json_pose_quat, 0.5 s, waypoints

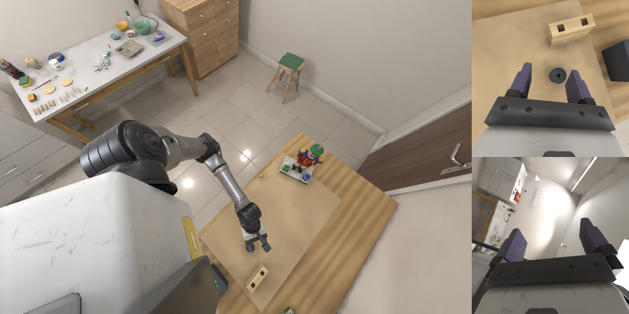R -157 -241 1080, -85 49 -20, -41 -35 84, 94. L 237 -56 119, -3 -71 -71, -100 5 0, 61. Base. Head 69 67. Camera 181 54 905, 14 36 -92, 93 -36 0
{"right": {"position": [-0.157, -0.241, 1.080], "rotation": [0.159, 0.551, -0.545, -0.611], "gripper": 0.094}, "left": {"position": [0.237, -0.056, 0.119], "rotation": [0.278, 0.637, -0.668, 0.264], "gripper": 0.061}, "base": [0.000, 0.000, 0.000], "head": [1.198, 1.169]}

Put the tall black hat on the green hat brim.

{"left": {"position": [0.208, -0.074, 0.094], "rotation": [0.279, 0.634, -0.671, 0.263]}}
